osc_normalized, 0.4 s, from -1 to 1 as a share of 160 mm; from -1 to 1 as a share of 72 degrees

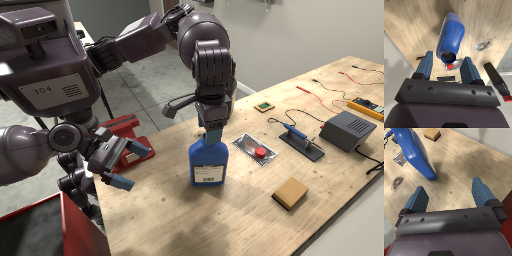R 704 151 172, 57 65 -50, 75 -66 0, 94. L 743 351 234, 0 0 -100, -95 31 0, 60. Camera 1033 134 563, -65 37 -66, 52 86 -3

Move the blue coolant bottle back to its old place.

[0.000, 0.000, 0.000, 0.000, 0.000, 0.000, -1.00, 0.005, 0.005, -0.166, 0.001, 0.000, -0.114, 0.58]
